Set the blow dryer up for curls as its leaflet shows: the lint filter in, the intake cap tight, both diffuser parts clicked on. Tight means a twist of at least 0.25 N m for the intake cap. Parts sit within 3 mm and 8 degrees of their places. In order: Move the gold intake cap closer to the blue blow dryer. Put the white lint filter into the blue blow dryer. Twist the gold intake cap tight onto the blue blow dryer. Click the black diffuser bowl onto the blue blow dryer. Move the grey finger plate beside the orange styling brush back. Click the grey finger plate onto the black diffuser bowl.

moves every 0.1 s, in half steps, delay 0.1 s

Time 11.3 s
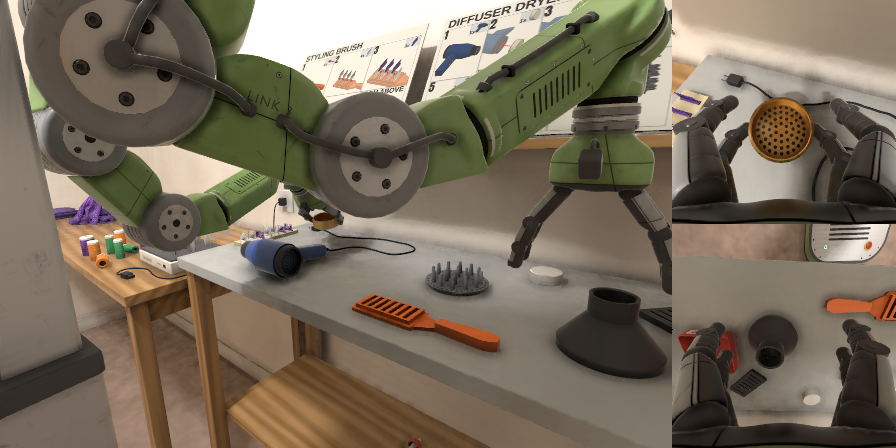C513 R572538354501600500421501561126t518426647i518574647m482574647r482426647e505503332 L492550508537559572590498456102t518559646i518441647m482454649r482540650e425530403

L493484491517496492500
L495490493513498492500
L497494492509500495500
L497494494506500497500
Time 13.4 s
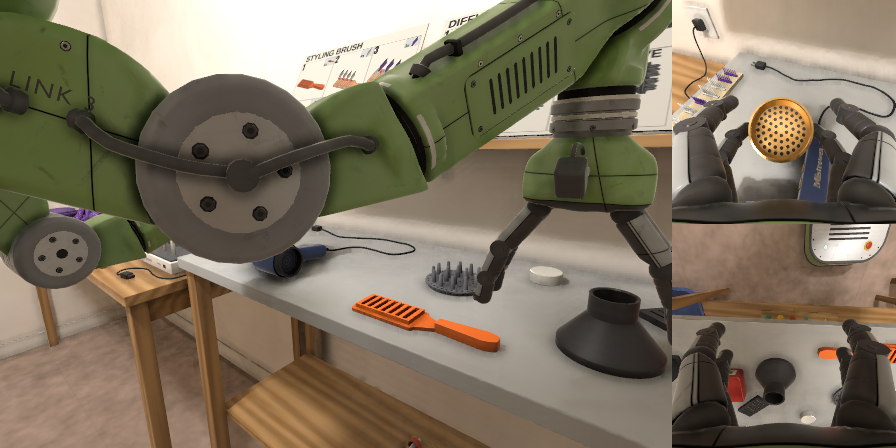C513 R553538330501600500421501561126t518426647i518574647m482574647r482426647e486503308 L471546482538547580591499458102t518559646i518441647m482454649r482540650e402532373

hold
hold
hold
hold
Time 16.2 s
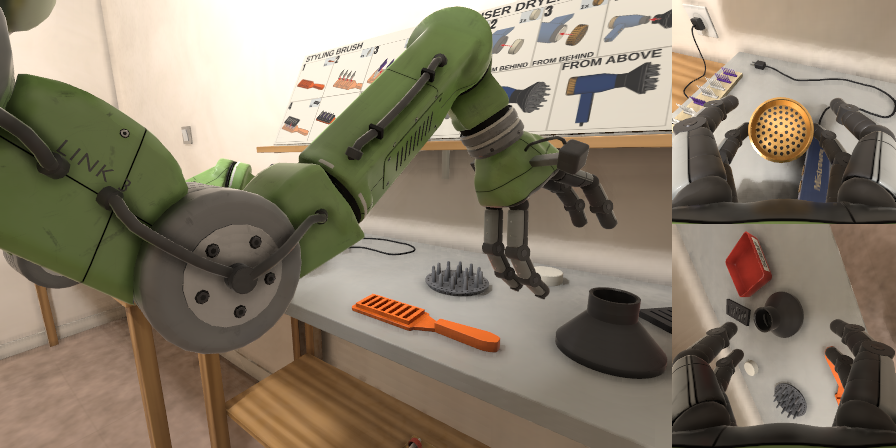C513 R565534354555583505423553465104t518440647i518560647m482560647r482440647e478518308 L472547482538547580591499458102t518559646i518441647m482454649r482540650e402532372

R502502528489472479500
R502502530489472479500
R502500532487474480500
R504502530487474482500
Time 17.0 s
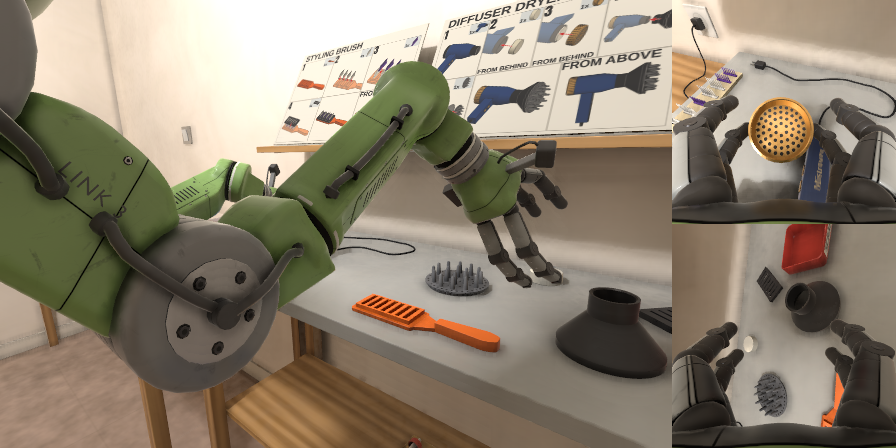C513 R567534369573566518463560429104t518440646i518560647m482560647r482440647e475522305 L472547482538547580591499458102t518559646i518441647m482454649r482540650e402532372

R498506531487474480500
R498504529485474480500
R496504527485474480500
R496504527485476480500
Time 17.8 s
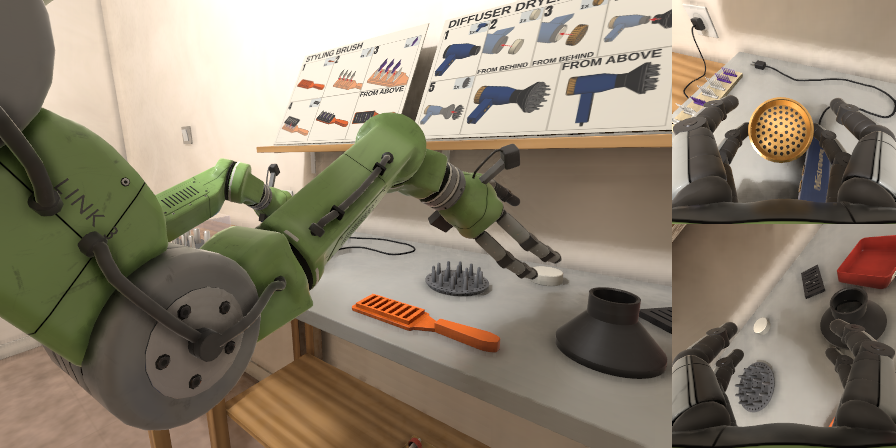C513 R567536383580549534509546412104t518440646i518560647m482560647r482440647e472525302 L472547482538547580591499458102t518559646i518441647m482454649r482540650e402532372

R493506525485476480500
R491508525485476480500
R491508523487478480500
R493508521489482481500
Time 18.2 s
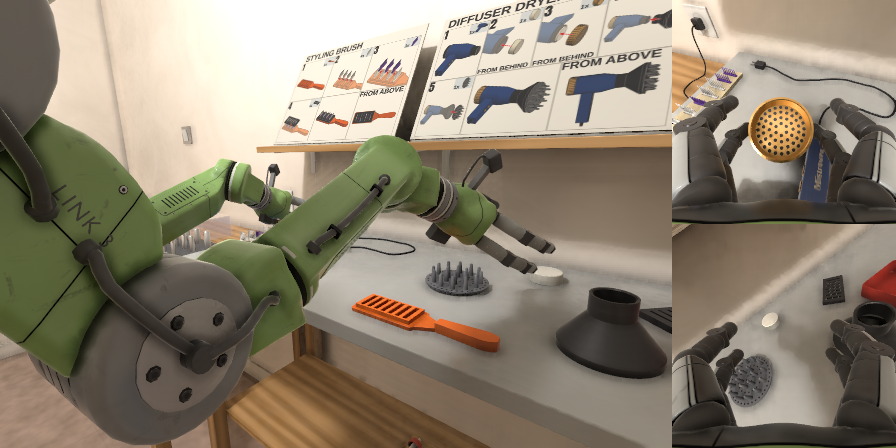C513 R565537389580542543531532411104t518440646i518560647m482560647r482440647e471526301 L472547482538547580591499458102t518559646i518441647m482454649r482540650e402532372

R494506515490486487500
R495502511493490491500
R497500505497494494500
R498498500
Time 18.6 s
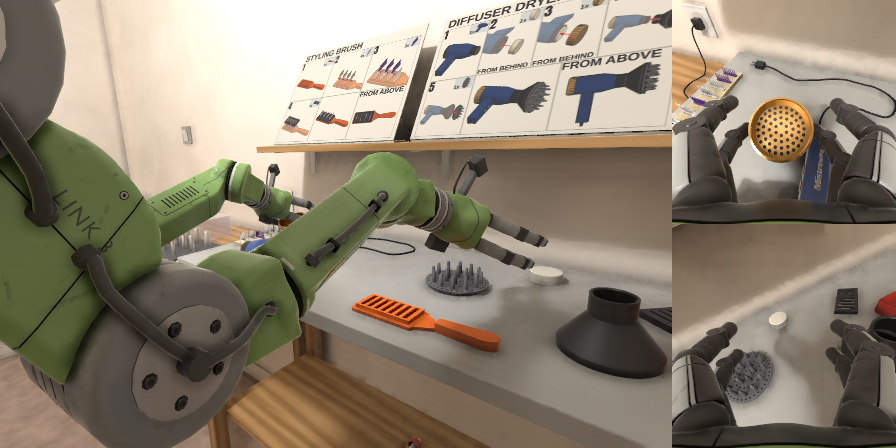C513 R564538393579537548543522412104t518440646i518560647m482560647r482440647e471527300 L472547482538547580591499458102t518559646i518441647m482454649r482540650e402532372

R498498498
hold
hold
R502496498
R506492499501500496500
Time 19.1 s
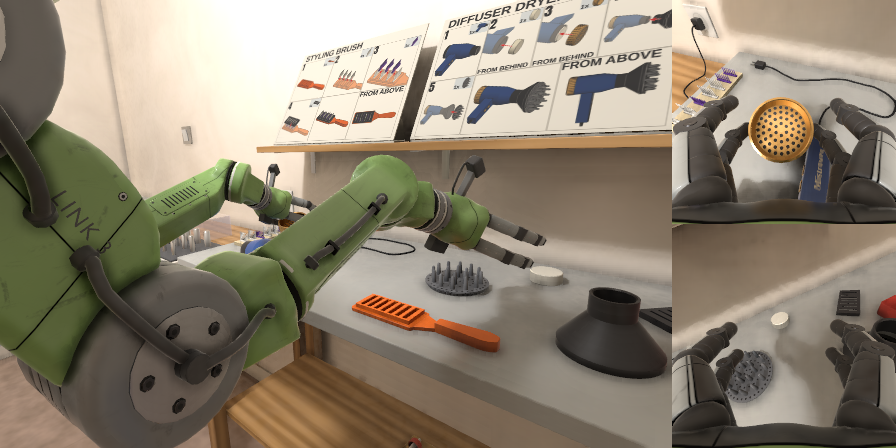C513 R564538393579536549544521413104t518440646i518560647m482560647r482440647e471527300 L472547482538547580591499458102t518559646i518441647m482454649r482540650e402532372

R512484502505498489500e500496502
R517478506508496485500e500492502 Le500496500
R521470507510496483500e501496504
R521466507511494478500e503498504 Le500504500
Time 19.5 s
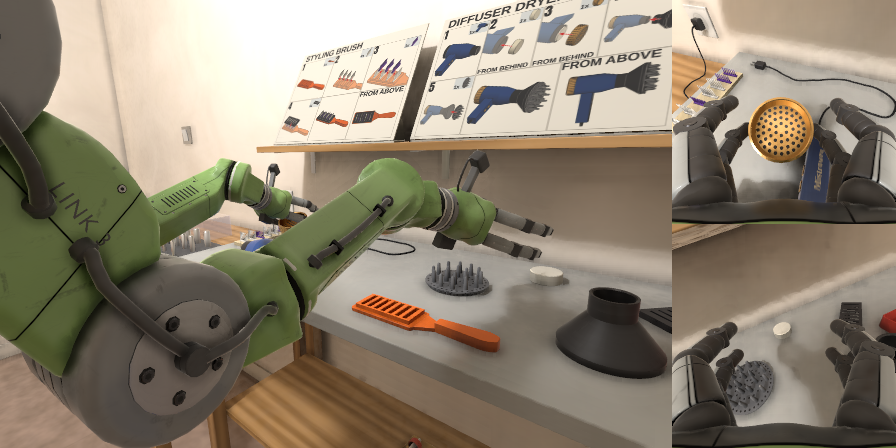C513 R567535394581528552548521415104t518440646i518560647m482560647r482440647e471526300 L472547482538547580591499458102t518559646i518441647m482454649r482540650e402531372

R522460511513490474500e503496506 Le500504500
R518458514514486472500e503494506 Le500504500
R512458516514482470500e503496506 Le500504502
R501460520514476470500e505496505 Le502504502
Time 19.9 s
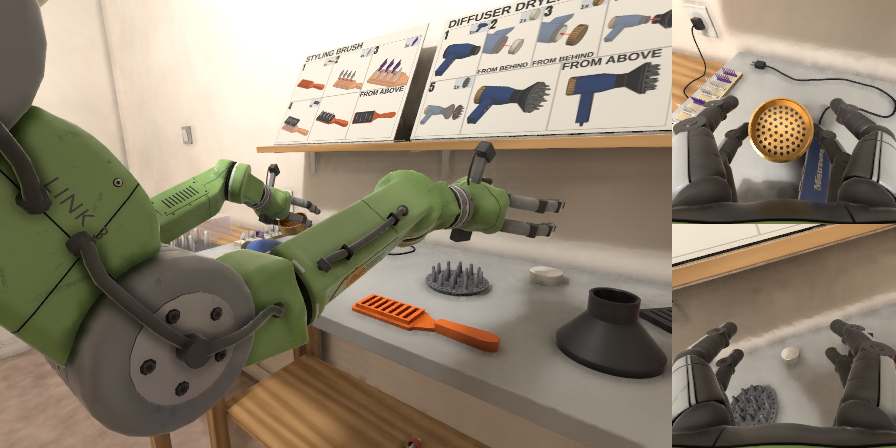C513 R572526398580508560558519421104t518440646i518560647m482560647r482440647e472525301 L472547482538547580591499458102t518559646i518441647m482454649r482540650e402532372

R491466523512470470500
R481474525508466473500
R471484524507464475500e507494507
R459496522503460479500e507500505
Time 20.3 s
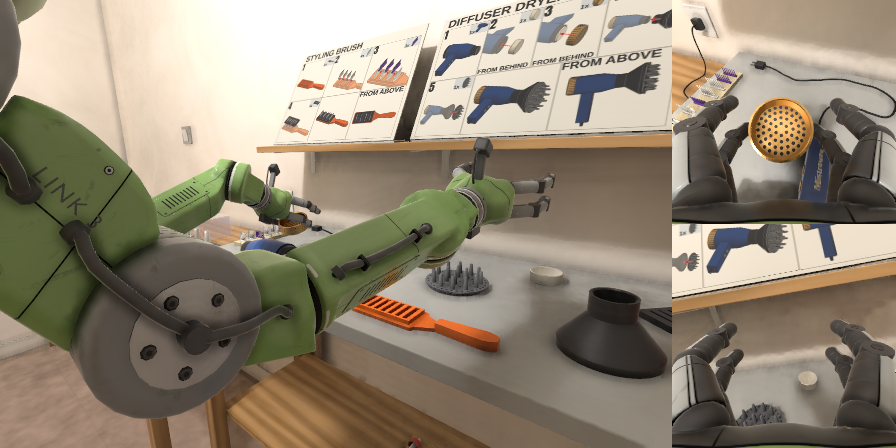C513 R570520403567490574574512434104t518440646i518560647m482560647r482440647e473523303 L472547482538547580591499458102t518559646i518441647m482454649r482540650e402532372

R450510521500456482500e507500507
R444520516496454486500e509492507 Le500498500
R441532508493454491500e509492507 Le500504500
R438538502491456493500e509494505
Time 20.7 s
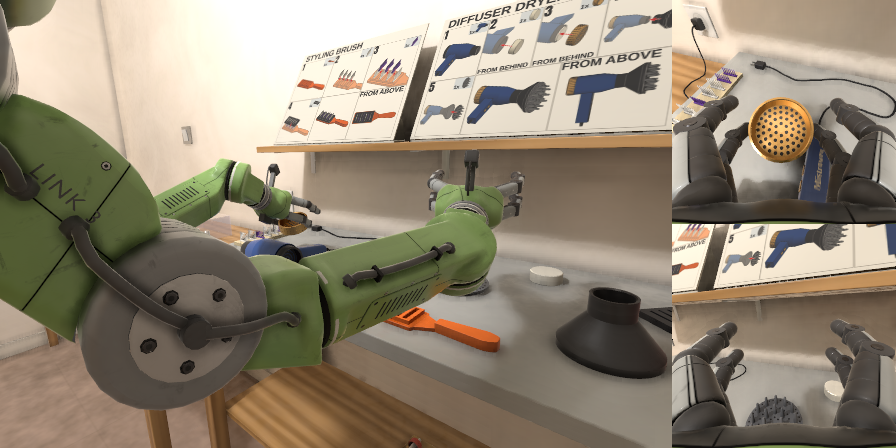C513 R558522408536483591593501463104t518440646i518560647m482560647r482440647e474523304 L472547482538547580591499458102t518559646i518441647m482454649r482540650e402533372

R437544496489458495500e509494505 Le500500502
R440546492488460500500
R446546487486464502500
R451544484486468502500
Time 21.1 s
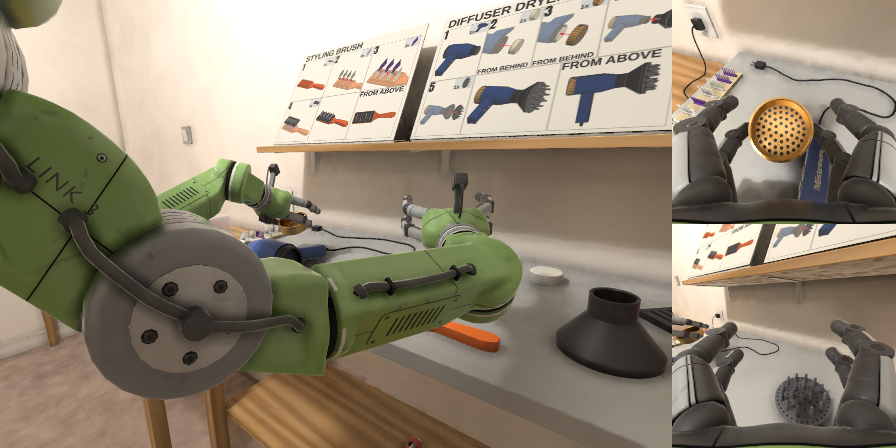C513 R546530408511489599599497488104t518440646i518560647m482560647r482440647e475522305 L472547482538547580591499458102t518559646i518441647m482454649r482540650e402533372

R457538484486474502500
R466530484488480500500
R476522487492484501500
R485512492496490501500
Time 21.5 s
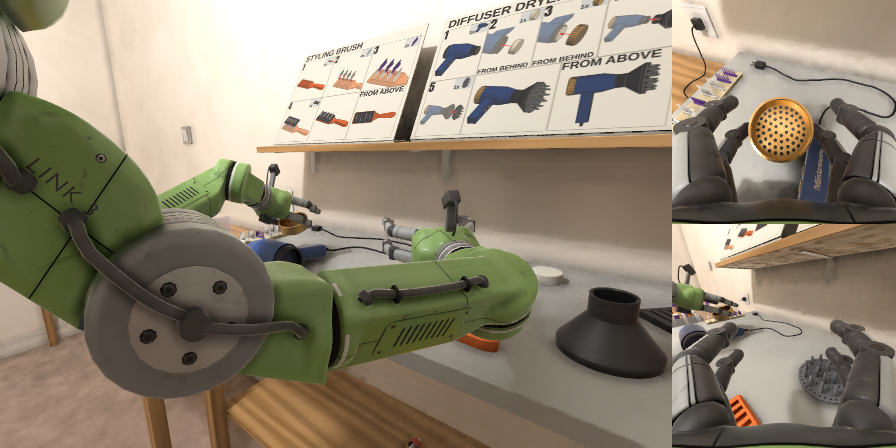C513 R536540404491499600600498509104t518440646i518560647m482560647r482440647e475522305 L472547482538547580591499458102t518559646i518441647m482454649r482540650e402533372

R494504497498496500500
hold
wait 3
R497498496
R497496496
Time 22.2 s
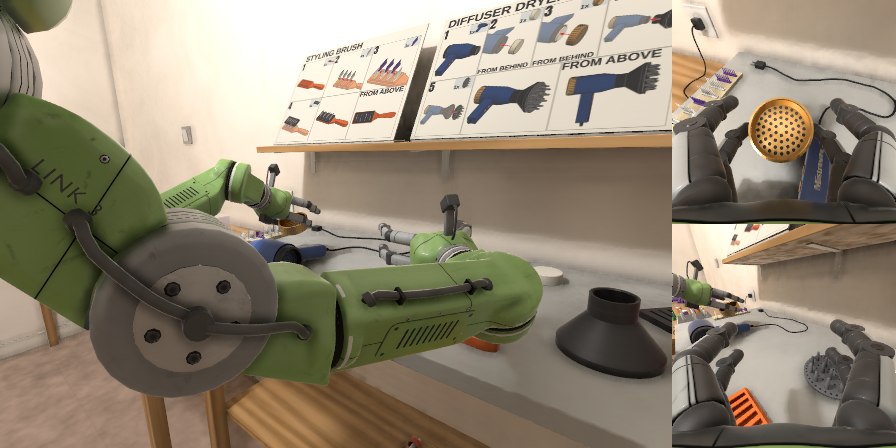C513 R535541404488500599599499512104t518440646i518560647m482560647r482440647e476522305 L472547482538547580591499458102t518559646i518441647m482454649r482540650e402533372

hold
hold
hold
R491498495500494500500 L507490491504502499500
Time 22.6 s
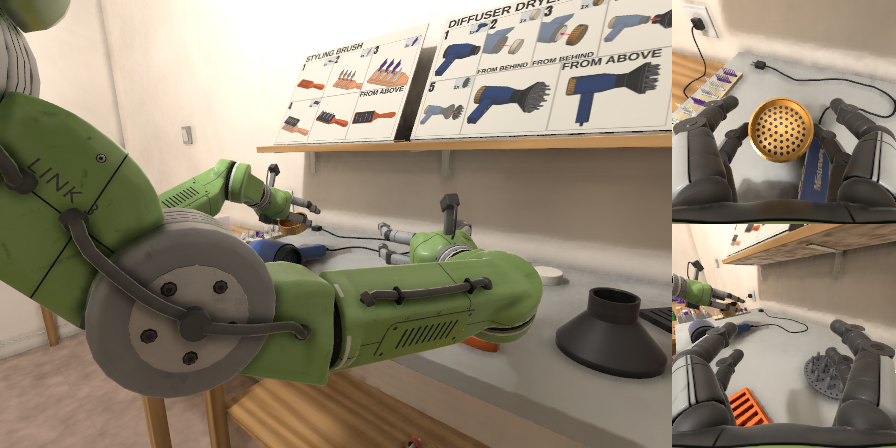C513 R535541404488500599599499512104t518440646i518560647m482560647r482440647e476521305 L472547482538547580591499458102t518559646i518441647m482454649r482540650e402533372

R485498490500488500500 L514480482506506499500
R477494483500482500500 L522472471510510497500
R471492480500476500500 L529468462511512492500
R467490480500474500500 L536474455511512490500
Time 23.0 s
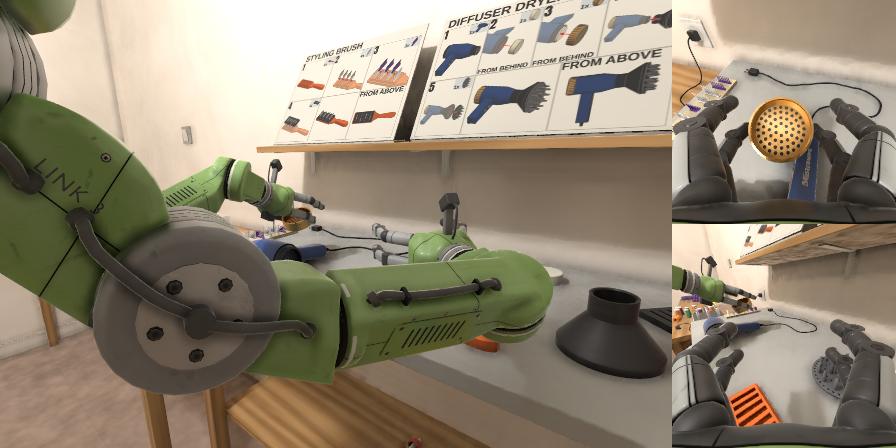C513 R532540402481501598598499519104t518440646i518560647m482560647r482440647e477521305 L475543479542543580589500454102t518559646i518441647m482454649r482540650e401533371

R465490481500472500500 L542480450508510487500
R461490479500470500500 L545486447506510483500
R461490477502470500500 L546490449504510481500
R463492479502472500500 L540492454504510481500
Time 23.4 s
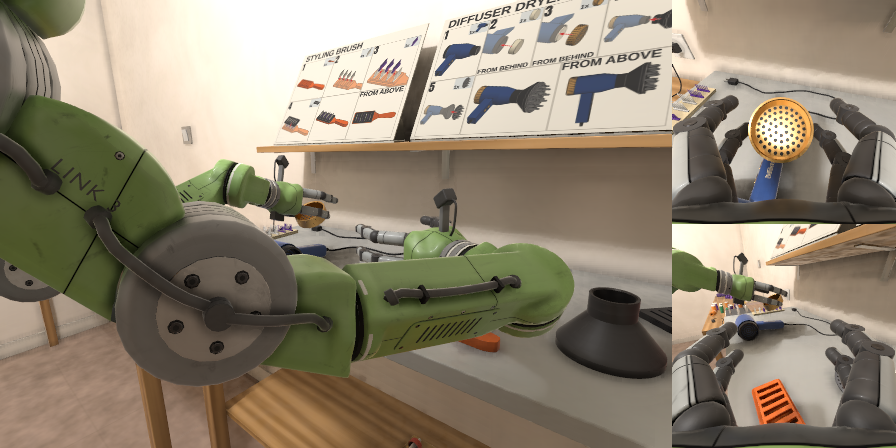C513 R524539397462501593593499538104t518440646i518560647m482560647r482440647e479521306 L484539469551534579585495447102t518559646i518441647m482454649r482540650e398534367

R467494482500476500500 L535496459502510484500
R474494487500480500500 L528496468500510486500
R481496491500486500500 L521498477499508490500
L510500486
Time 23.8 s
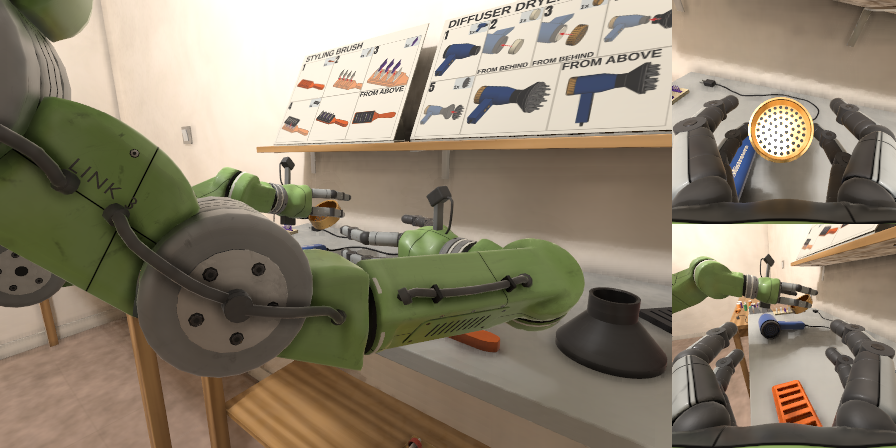C513 R516537393446500584584499554104t518440646i518560647m482560647r482440647e481520308 L493537460560526575580485441102t518559646i518441647m482454649r482540650e396534365

R495498497
R498498498
L498498498
L500498498500500498500
L504492499503502494500
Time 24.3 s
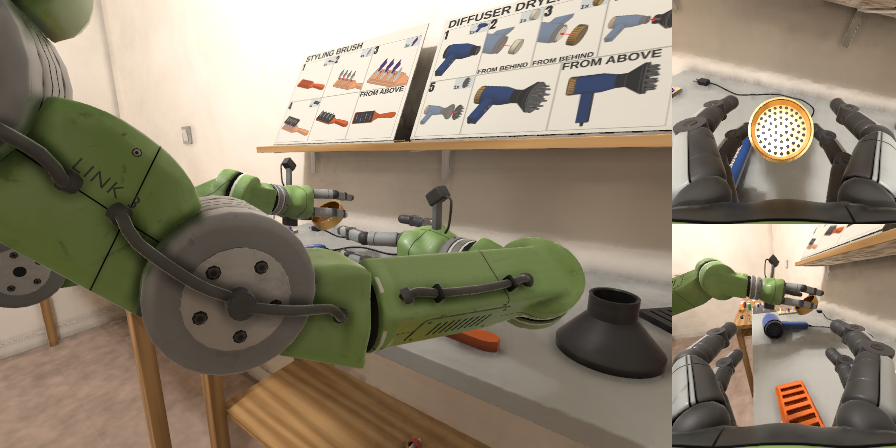C513 R516537393445500583583499555104t518440646i518560647m482560647r482440647e482520308 L494537459561526575579484441102t518559646i518441647m482454649r482540650e396534365

L508488499509504489500
L513480494512506482500
L516474488513510476500
L519474479513514474500
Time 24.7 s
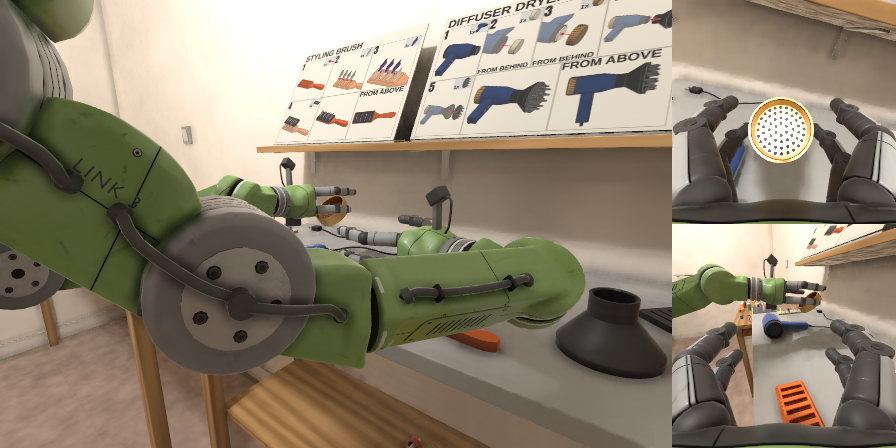C513 R516537393445500583583499555104t518440646i518560647m482560647r482440647e482520308 L497534459566515574575480437102t518559646i518441647m482454649r482540650e396535365

L521476473512518472500
L522478467512520472500
L519480463513520474500
L515486462509520477500
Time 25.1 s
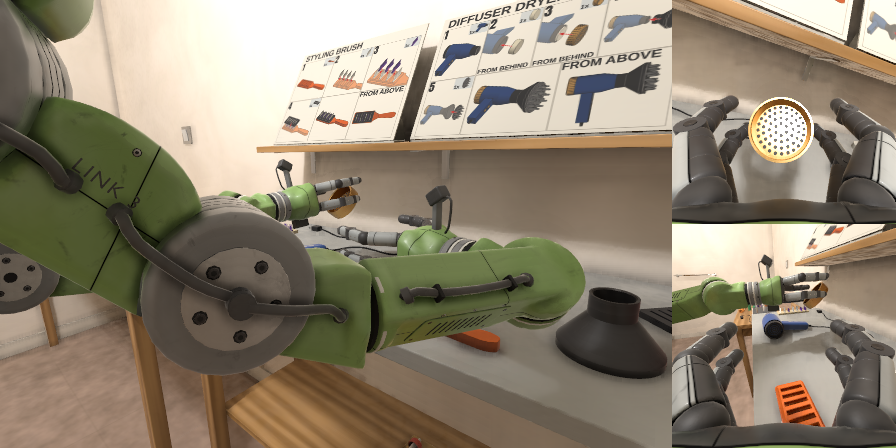C513 R516537393445500583583499555104t518440646i518560647m482560647r482440647e482520308 L501529454575498566563473428102t518559646i518441647m482454649r482540650e394536363

L511490462506520481500
L512490458506522483500
L513492450506526483500
L514496442506530481500
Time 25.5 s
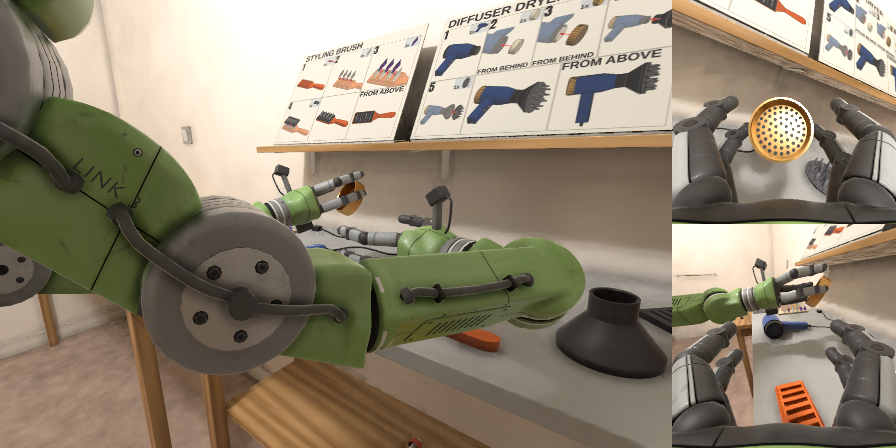C513 R516537393445500583583499555104t518440646i518560647m482560647r482440647e482520308 L505526444583481553546469417102t518559646i518441647m482454649r482540650e393533362

L511498436506532481500
L506498437502532484500
L499498446494530487500
L492500457488530487500
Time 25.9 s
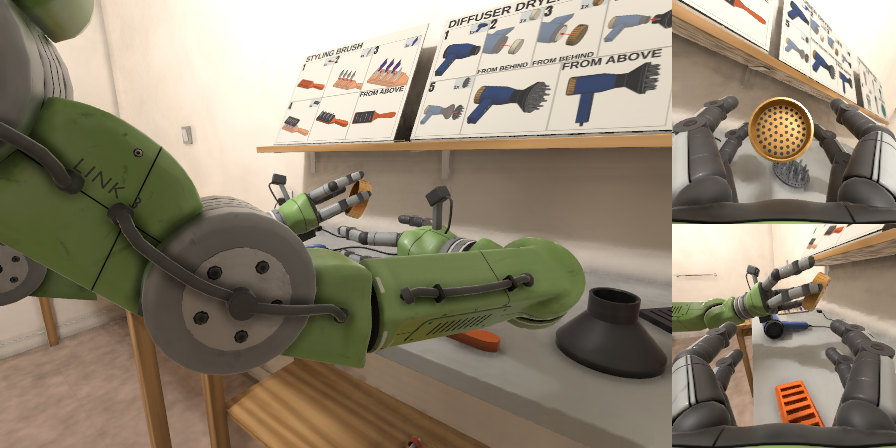C513 R516537393445500583583499555104t518440646i518560647m482560647r482440647e482520308 L507525431589470533523466409102t518559646i518441647m482454649r482540650e392532362

L487502465485528490500
L486502472481528494500
L489504477477528497500
L489506481478528499500
